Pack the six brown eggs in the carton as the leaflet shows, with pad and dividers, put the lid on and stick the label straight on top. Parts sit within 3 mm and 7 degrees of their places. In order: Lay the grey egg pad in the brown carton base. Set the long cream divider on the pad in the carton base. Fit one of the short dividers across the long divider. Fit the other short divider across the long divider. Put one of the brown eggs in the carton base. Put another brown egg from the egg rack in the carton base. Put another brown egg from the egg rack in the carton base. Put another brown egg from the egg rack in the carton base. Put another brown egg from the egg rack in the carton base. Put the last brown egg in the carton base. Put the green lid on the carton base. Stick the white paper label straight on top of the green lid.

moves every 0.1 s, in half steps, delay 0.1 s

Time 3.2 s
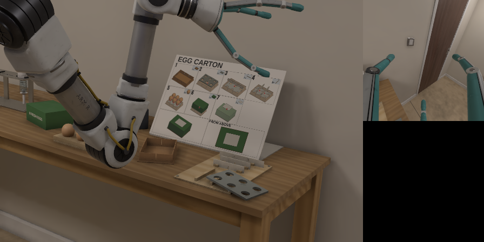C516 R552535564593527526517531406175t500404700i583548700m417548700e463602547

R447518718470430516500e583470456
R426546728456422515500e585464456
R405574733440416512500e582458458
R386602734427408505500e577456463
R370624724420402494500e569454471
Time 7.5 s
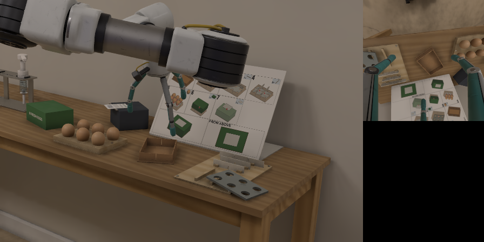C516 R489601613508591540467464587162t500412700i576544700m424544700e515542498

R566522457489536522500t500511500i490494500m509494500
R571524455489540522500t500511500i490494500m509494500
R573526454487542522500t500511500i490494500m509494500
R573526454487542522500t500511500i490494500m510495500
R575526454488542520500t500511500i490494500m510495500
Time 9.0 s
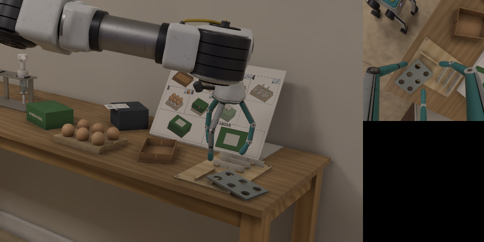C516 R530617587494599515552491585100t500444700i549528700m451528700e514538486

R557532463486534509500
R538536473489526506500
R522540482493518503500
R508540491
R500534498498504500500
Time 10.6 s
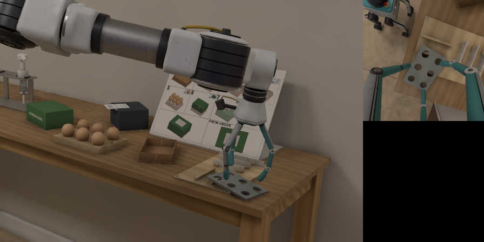C516 R541629580490599507571502570094t500455700i550529700m450529700e514541490

Rt500506500
Rt500506500
Rt500506500
Rt500506500
Rt500505500
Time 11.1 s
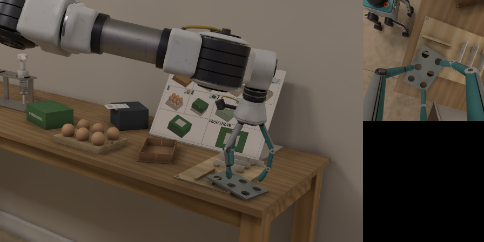C516 R541629580490599507571502570087t500465700i550529700m450529700e514541490

Rt500505500
Rt500505500
Rt500505500
Rt500506500
R498504500
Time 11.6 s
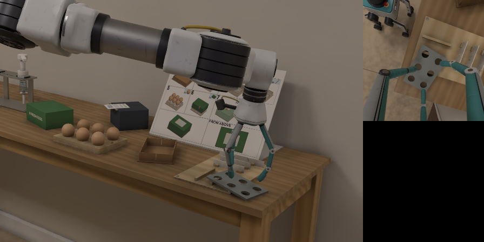C516 R541629580490599507571502570082t500474700i550529700m450529700e514541490

R496510499
R496520501
R494524501
R494526501
R494528501
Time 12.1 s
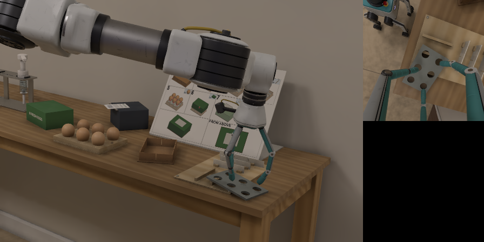C516 R541633580490599507571503570079t500478700i550529700m450529700e514543490

R494526501
R496522501
R496514501
hold
hold
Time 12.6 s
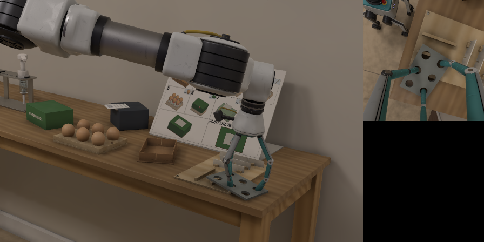C516 R540637580490599507571502570079t500478700i550529700m450528700e514544491

Rm499502500
Rm498502500
R496500499500500500500m498503500
Rm497503500
Rm497504500
Rt500503501i492496500m498502500
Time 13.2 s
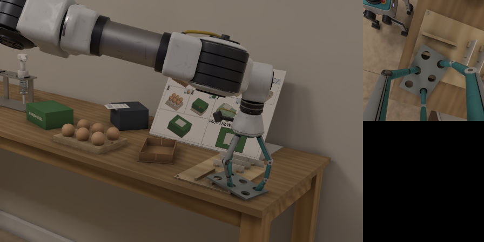C516 R540638580490599507571502570079t500478700i550529700m450529699e514544491

Rm508496500
Rt500504501i492496500
Rt500505500i493496500
Rt500506500i495497500
Rt500507499
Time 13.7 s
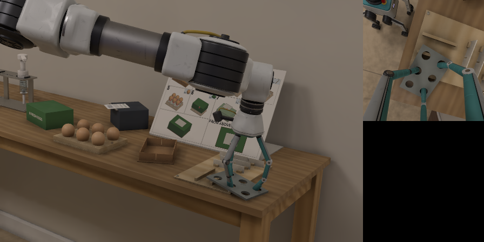C516 R540637580490599507571503570065t500481701i541524700m457526699e514544491

Rt500508498i496497499m503499500
Rt500508498i495497499m504498500
Rt500508497m505498499
Rt500508498i494498500m506497500
hold
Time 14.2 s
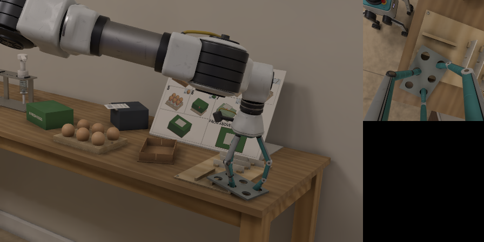C516 R540638580490599507571502570059t500488699i539523699m457526699e514544491

Ri494497500
hold
R498498500
hold
R498496500
R498486500
R498474500
R495454503500502500500
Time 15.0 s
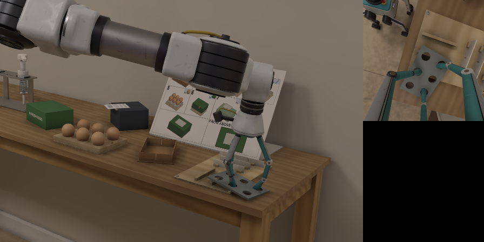C516 R540637580490599507571502570058t500490699i539524700m457526700e514544491

R488440508498506500500
R474438525498512500500
R458448542496520499500e505492527
R440464565494530499500
R428476581493540496500
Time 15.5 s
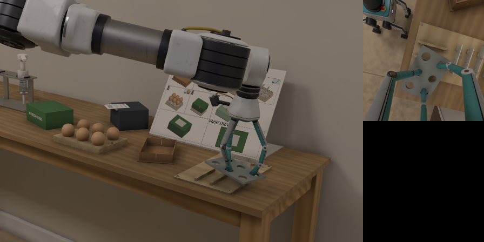C516 R535627586491599506578503563058t500490699i539524700m457526700e515542494

R418484591493544496500
R415488595493546496500
R413488594495548497500
R413488596495548497500e492520588
R413488596497548495500e489518594
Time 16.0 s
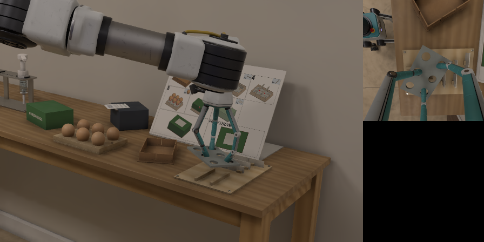C516 R520625604494600503593504536058t500490699i539524700m457526700e514546510

R413490596495548495500e484516597
R411490594495548495500
R413490594497548495500
R416490591497546495500
R424494582497542495500
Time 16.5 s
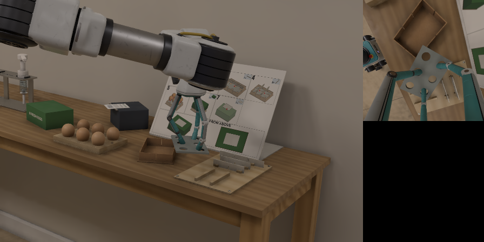C516 R504623622498600501600502504058t500490699i539524700m457526700e510550529

R442502562499530496500
R464508535
R483508515
hold
R498500502500502500500
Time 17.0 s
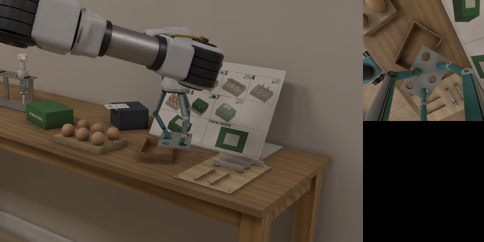C516 R497625630500600501600500491058t500490699i539524700m457526700e507552538

hold
hold
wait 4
R488500508
R476504517
R456512536500500498500
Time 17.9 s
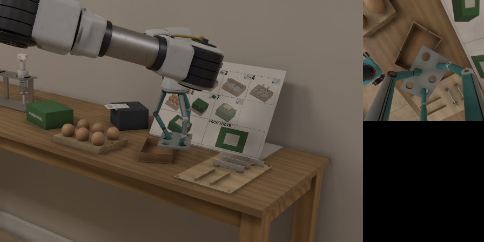C516 R496625631500600500600500491058t500490699i539524700m457526700e506552540

R440516551501500496500e472508557
R435520556
R440520553499500496500
R455522538
R473522523500500498500
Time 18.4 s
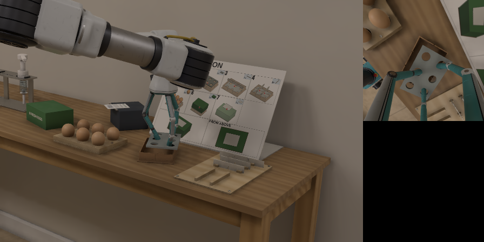C516 R486629640502600500600498490058t500490699i539524700m457526700e500554550

R486520509
R495516503
R496514499
R498512500
hold
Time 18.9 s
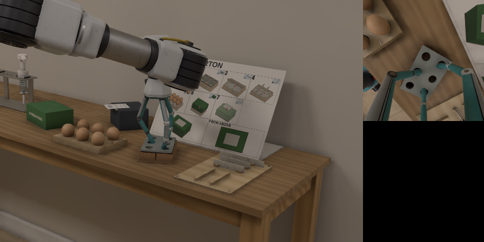C516 R484633642502600500600498490058t500490699i539524700m457526700e499556552

R498504500
hold
hold
hold
hold
R496502497
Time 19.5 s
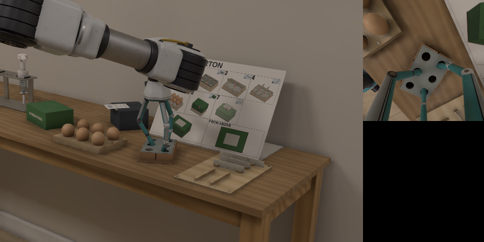C516 R484634643502600500600498490058t500490699i539524700m457526700e498557552

R496510497
R498516498
R498520500
R498518502
R498514502
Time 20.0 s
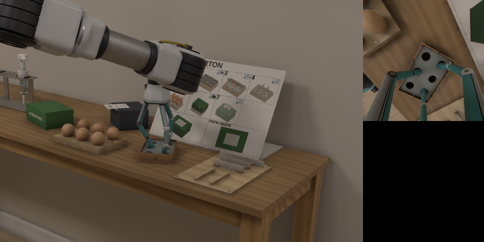C516 R484637642502600500600498490058t500490699i539524700m457526700e498558552

R498508502
R498504500
hold
hold
hold
Rt500497499i508504500m493504500
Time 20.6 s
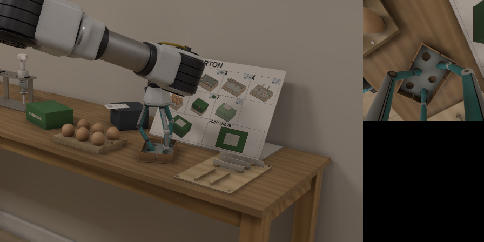C516 R484638643502600500600498490058t500490699i539524700m457526700e498559552

hold
Ri508504500m492504500
Rt500495500i505503500m494503500
Rt500494501i501501500m498501500
Rm502500500
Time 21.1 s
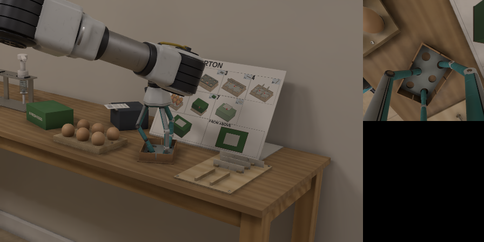C516 R484639643502600500600498490075t500484699i548529700m449530700e497559552

Rm506497500
Rt500496501m505498500
Rt500495501m502498500
Rt500494502
hold
Rt500497501
Rt500499500
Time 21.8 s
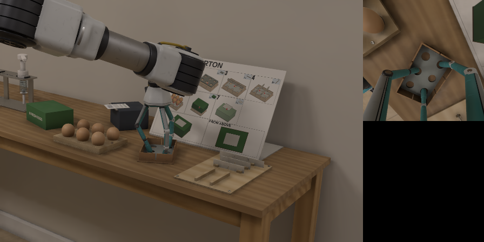C516 R484638643502600500600498490075t500479700i548529700m453528700e498559552

Rt500501500
R498498500t500503499
R498490500t500504499
R498476500t500505498
R498456500t500501500
R498440500t500498501i500499500m499500500
R498440500t500497501
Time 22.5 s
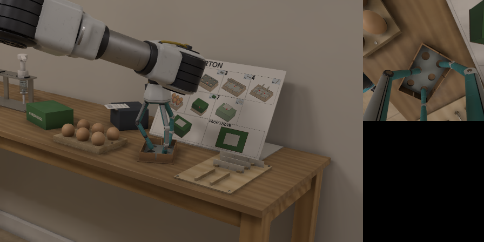C516 R484634643502600500600498491072t500482699i548529700m453528700e498557552

R498448500e508474502
Rt500499500m499500500
R498482498t500499500
hold
hold
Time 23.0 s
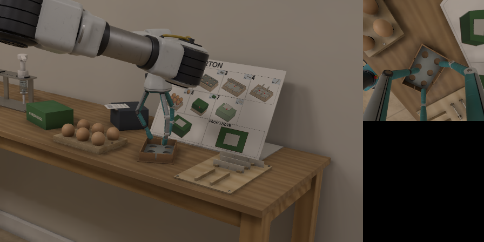C516 R484627643502600500600498490074t500480699i548528700m452528700e499554552

hold
R509496498500494500500t500503500i498499500m502499500
R524496495500488500500i493496500m507496500
R551496490500476500500t500502500i490494500m510494500
R573494484498464500500i490494500m510494500
R590494482498456500500i490494500m510494500
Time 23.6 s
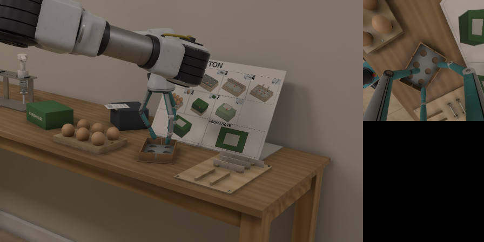C516 R489627642502600500600498498061t500483699i540524700m460523700e501553550

R598494480498452500500i490494500m510494500
R601494478500450502500i489494500m511494500
R601492478500450502500i489494500m511494500e517478479
R603492478500450500500i489493500m511494500
R603492478500450500500i489493500m511494500
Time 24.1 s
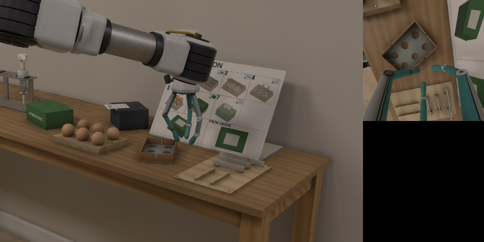C516 R508626638501600500595499530036t500483699i525514700m476514700e504549545

R601492478500450500500t500503499i496498499m503498499
R603492478500450500500t500508498i492496497m507496497
R603492478500450500500t500499500i499499500m501500500
R601492478500450500500t500501500i494496499m506497499
R601492478500450500500t500495501i501500501m500500501
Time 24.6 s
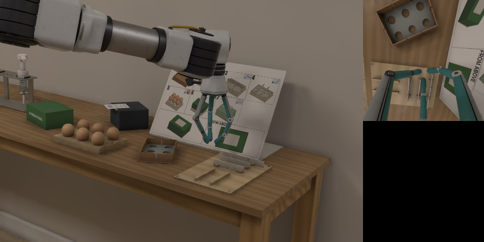C516 R529626634500600500580500560020t500486699i515508699m485509698e505546544

R596494479500450500500t500498501m500500501
R586498481500456500500
R569502484500464498500
R543508489500476498500
R522514494
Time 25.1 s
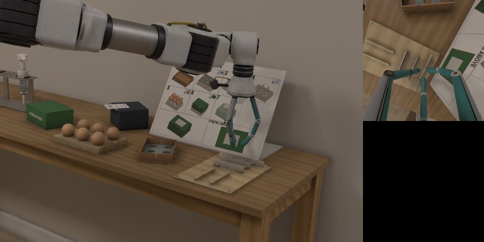C516 R547626631499600500558500581022t500483700i515508699m485509700e504545548

hold
hold
hold
R496498497
hold
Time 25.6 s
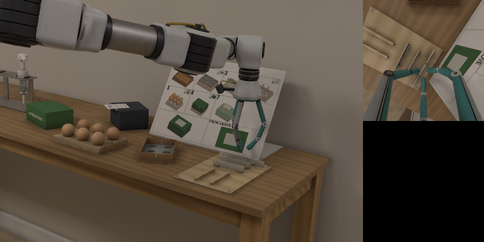C516 R549628630500600500555500583022t500483700i515508699m485509700e503546549

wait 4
R495494497
hold
hold
R496496497
hold
hold
hold
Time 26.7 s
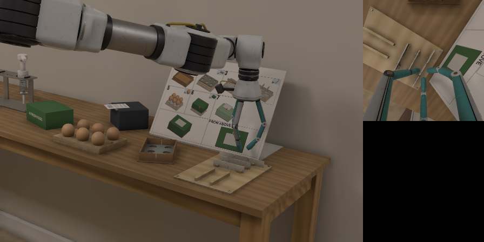C516 R549628630500600500555500583022t500483700i515508699m485509700e503546549

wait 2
R496506499e495498515
R498516498
R498528498
R498536498
R496536497
R496530499
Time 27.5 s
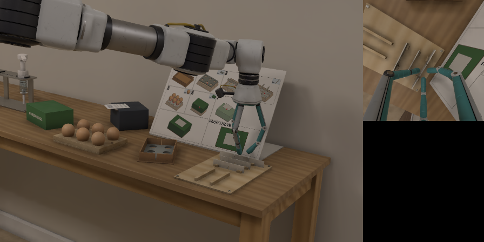C516 R549632630500600500555500583022t500483700i515508699m485509700e502547550

R496518499
hold
hold
hold
hold
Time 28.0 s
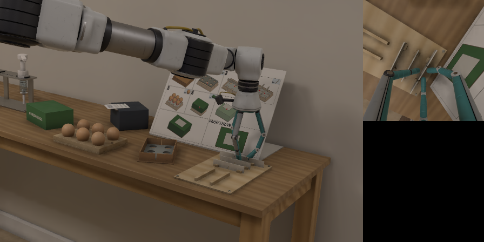C516 R549636630500600500555500583022t500483700i515508699m485509700e501548551

Rt500506500i497498501m504497500
hold
Rt500506500i496498500m504497500
Rt500506500i495497500m505497500
Rt500506500i495497500
Rt500506500i495498500m505497500
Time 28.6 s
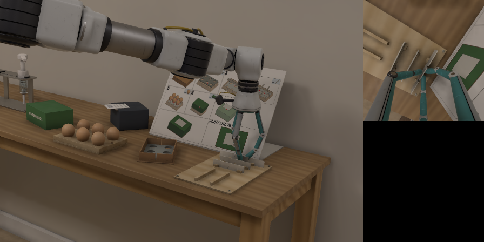C516 R549636630500600500555500583007t500492700i509505700m491505700e501548551

Rt500500499i494497499m505497499
Rt500500499i494496499m505497499
Rt500504499i498498499m503498499
Rt500511497i493495497m507495497
Rt500516495i487492493m514492493
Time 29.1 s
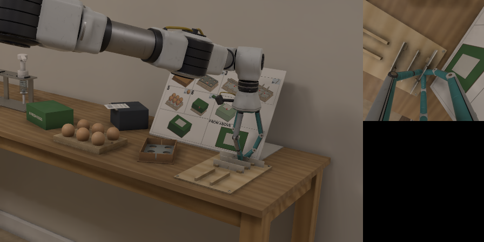C516 R549636630500600500555500583002t500492700i505504700m494504700e501548551

Rt500517493i483489491m517489491
hold
hold
hold
R496482499
R496466499
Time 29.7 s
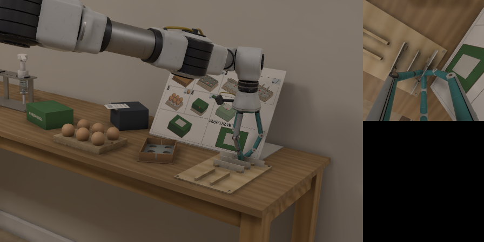C516 R549636630500600500555500583000t500493700i504504699m496504699e501548551

R494444499500502500500
R486432499500506500500
R463440502500516500500
R437456507500528500500
R416476513500538500500e511500478
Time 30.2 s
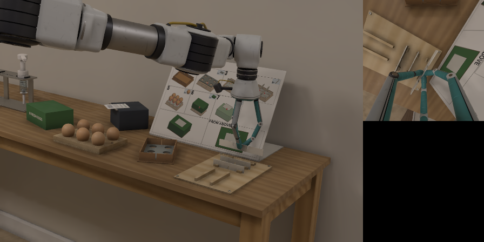C516 R545626631500600500561500579000t500494699i504504699m496504699e505545547

R401488516500546500500e509502488
R394494517500550500500
R388496518500552502500
R388498518500552502500
R388498518500552502500
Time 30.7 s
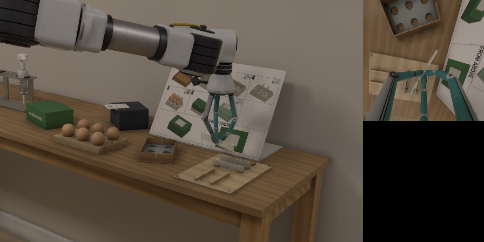C516 R525625634500600500583500555000t500494699i504504699m496504699e506546544

R388500518500552502500
R388500518500554500500
R390498520500554500500e488514518
R390498520500552500500e485514521
R390498518500552502500e485512523
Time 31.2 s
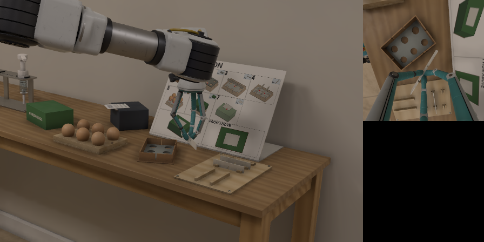C516 R504625638500600500597500523000t500494699i504504699m496504699e504549546

R392500516500550502500
R405504515500544502500
R424508513500536500500
R449514508500524500500
R473518503
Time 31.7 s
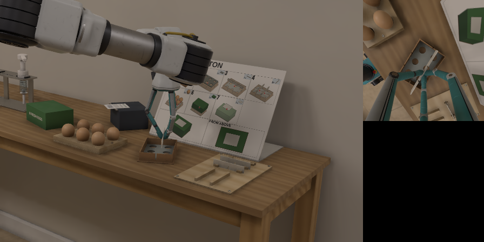C516 R487626641500600500600500495000t500494699i504504699m496504699e501552550

R488514500
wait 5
R498498500
hold
hold
R498498500
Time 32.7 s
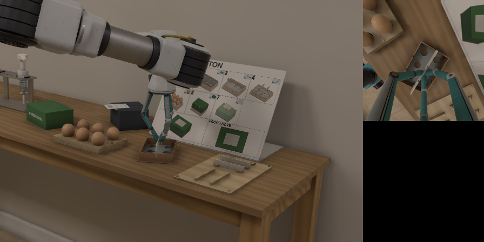C516 R486629642500600500600500492000t500494699i504504699m496504699e500554550

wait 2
R498502502500500498500
R496504501498500498500
R496508501
R496508499498500498500
R498508500
R498508500
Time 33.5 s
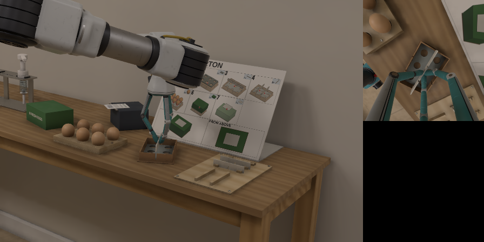C516 R486630642501600499600499492000t500494699i504504699m496504699e499554551

hold
hold
hold
hold
R496502497
R496508497
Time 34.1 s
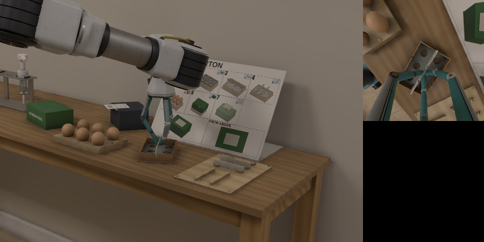C516 R486631642501600499600499492000t500494699i504504699m496504699e499555551

R498514498
R498516500
R498516500
R496514499
R496510497
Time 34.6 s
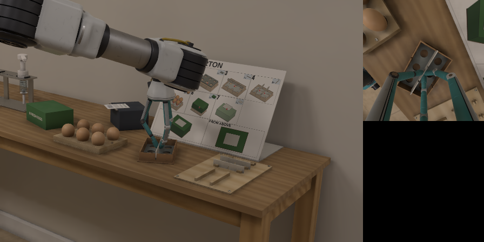C516 R486635642501600499600499492000t500494699i504504699m496504699e499556551

hold
hold
R498498500
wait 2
Rt500508497i492494496m508495496
Rt500501500i500500501m501500500
Rt500499500i501500500m499500500
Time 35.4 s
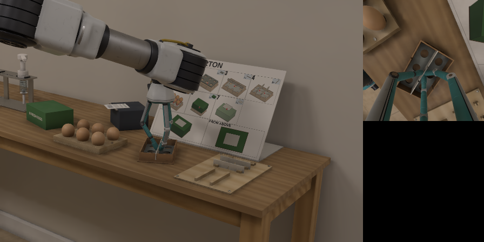C516 R486636642501600499600499492000t500494699i504504699m495504699e499557551

Rt500498500i501500500m499500500
Rt500498499i502500499m498500499
Rt500498500i502501500m498501500
Rt500493500i507503500m494503500
Rt500494500m494503500
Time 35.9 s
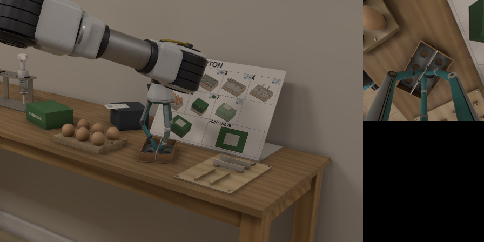C516 R486636642501600499600499492008t500489700i508506699m492506699e498557551

Rm495502500
Ri502500500
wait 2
R498484500i501500500
R498472498
R505454495500496500500
